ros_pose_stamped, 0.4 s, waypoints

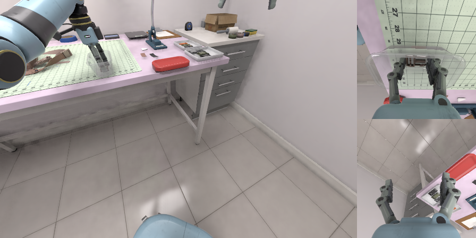R 633 1 212, -4 0 -100, 0 100 0, 104. L 547 513 18, 5 -2 -100, 71 71 2, 51. Camera 150 27 235, 66 23 -72, 33 -95 0
right_pose: {position: {x: 0.6331, y: 0.0009, z: 0.2119}, orientation: {x: 0.000, y: -1.000, z: -0.002, w: 0.018}}
right_gripper: {position: 0.1040}
left_pose: {position: {x: 0.5465, y: 0.5130, z: 0.0176}, orientation: {x: 0.384, y: 0.923, z: -0.002, w: 0.026}}
left_gripper: {position: 0.0512}

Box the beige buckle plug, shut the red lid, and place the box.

right_pose: {position: {x: 0.6332, y: 0.0010, z: 0.2119}, orientation: {x: 0.000, y: -1.000, z: -0.002, w: 0.019}}
left_pose: {position: {x: 0.5464, y: 0.5130, z: 0.0151}, orientation: {x: 0.384, y: 0.923, z: -0.002, w: 0.026}}
left_gripper: {position: 0.0450}
